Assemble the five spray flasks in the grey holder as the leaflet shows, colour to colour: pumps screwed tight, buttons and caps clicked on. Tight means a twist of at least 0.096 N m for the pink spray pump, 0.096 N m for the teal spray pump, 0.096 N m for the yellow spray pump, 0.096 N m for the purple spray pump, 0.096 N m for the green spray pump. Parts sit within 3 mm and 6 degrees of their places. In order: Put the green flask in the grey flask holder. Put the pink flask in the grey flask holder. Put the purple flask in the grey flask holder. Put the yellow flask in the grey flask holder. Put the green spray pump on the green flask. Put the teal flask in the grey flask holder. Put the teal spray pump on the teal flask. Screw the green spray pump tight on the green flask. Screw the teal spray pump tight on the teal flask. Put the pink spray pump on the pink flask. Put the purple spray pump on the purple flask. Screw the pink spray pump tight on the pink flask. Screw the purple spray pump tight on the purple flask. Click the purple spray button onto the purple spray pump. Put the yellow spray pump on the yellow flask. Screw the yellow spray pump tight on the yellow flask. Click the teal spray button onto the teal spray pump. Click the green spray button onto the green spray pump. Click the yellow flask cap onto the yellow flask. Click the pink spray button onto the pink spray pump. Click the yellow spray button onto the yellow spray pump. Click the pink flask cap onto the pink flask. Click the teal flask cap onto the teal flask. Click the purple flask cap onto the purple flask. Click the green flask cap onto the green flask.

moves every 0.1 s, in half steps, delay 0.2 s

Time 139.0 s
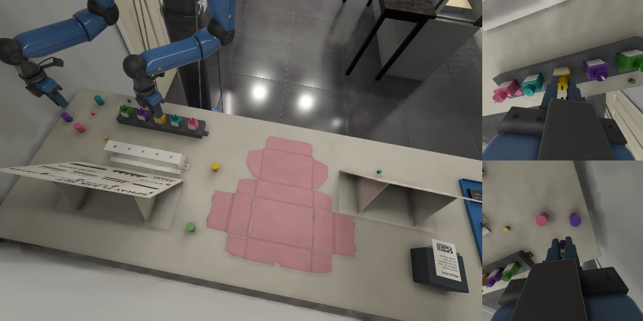C564 R335682395500600499410501543013e384626458 L425687391500600500435500576021e490626437

L500500500500616500500
L500500500498616501500
L500500500498618501500
L500500500500618500500
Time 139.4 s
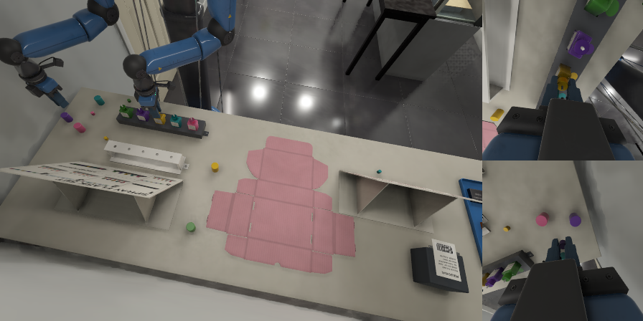C564 R335682395500600499410501543013e384626458 L425687391500600500519500598021e490626437

L500500500500618500500
L500500500500618500500
L500500500498618501500
L500500500498608501500
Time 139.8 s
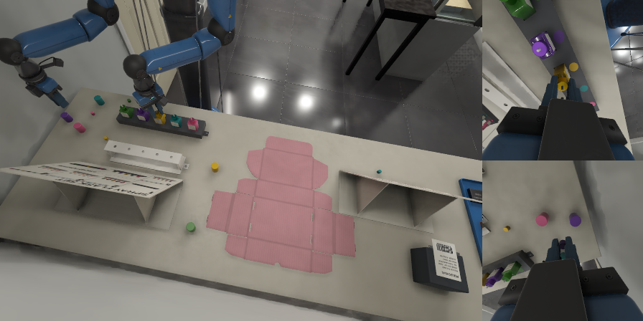C564 R335682395500600499410501543013e384626458 L425687391500600500589500546021e490626437

L500500500500592500500
L500500500500564500500
L500500500500528500500
hold
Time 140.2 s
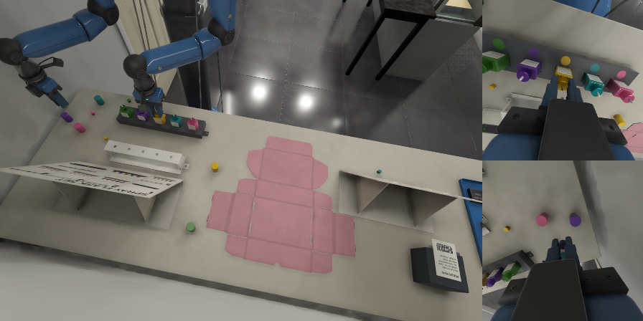C564 R335682395500600499410501543013e384626458 L425687391500600500596500474021e490626437

hold
L500500500500500500515
L500500500500500500509
hold
hold
